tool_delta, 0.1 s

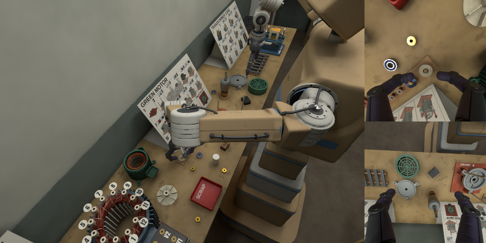R 297 644 906, 0 100 0, -49 0 -87, 126, tips 0 -72 146, 0 72 146. L -75 830 503, 0 100 0, -93 0 -36, 42, tips 0 30 130, 0 -29 131. Base. Camera 862, -7 76 65, 100 9 0

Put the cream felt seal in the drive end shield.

Rt500500500i500501500 L501500512500500500499t500499500i500500500 B500500500
